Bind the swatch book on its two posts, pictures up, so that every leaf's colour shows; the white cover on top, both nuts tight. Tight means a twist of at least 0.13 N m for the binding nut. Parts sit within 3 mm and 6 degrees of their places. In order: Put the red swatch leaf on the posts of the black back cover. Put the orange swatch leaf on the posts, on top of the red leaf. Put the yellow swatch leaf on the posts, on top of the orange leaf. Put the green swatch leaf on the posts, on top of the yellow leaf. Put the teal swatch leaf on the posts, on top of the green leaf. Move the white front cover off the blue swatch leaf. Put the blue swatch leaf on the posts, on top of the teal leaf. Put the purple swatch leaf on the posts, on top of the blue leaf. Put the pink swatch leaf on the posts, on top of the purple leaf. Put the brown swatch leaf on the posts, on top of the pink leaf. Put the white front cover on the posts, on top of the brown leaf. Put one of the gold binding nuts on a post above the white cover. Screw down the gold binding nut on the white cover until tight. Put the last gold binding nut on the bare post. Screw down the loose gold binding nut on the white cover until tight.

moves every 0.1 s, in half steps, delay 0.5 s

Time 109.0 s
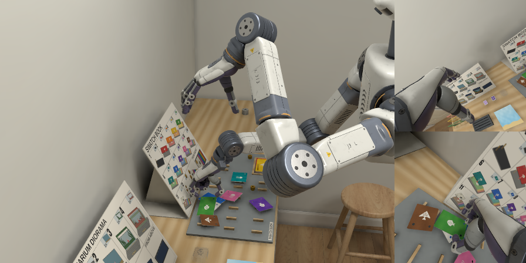C525 R503739622513599498403513521037t515511613i515583614m506543574r490540566l478539559e599692646 L503616531500600500598500480096t515512623i521394624m504394625r487393622l472396602e542626469

R498510498
R498522498
R498532498500500502500
R498532500
R500528500
R502522502
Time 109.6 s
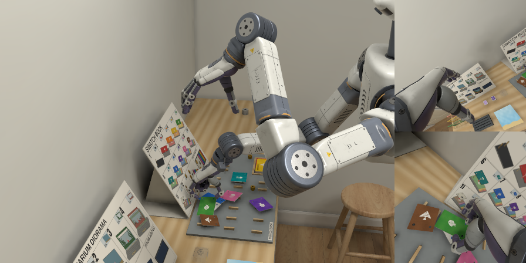C525 R502740622512599498403513521037t515511613i515583614m506543574r490540566l478539559e598692647 L503616531500600500598500480096t515512623i521394624m504394625r487393622l472396602e542626469

R502518502
R502512502
R500506500
hold
hold
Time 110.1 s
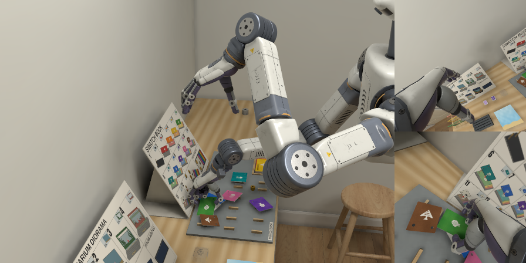C525 R502746622512599498403512521037t515511613i515583614m506543574r490540566l478539559e599693646 L503616531500600500598500480096t515512623i521394624m504394625r487393622l472396602e542626469

Rt500505495i500495494
Rt500503500i500497500
Rt500506499i500495500m500500498r500501498l501500498
Rt500507500i501493501m500500497r500500497
Rt500507498i501493498m500500497l501500497
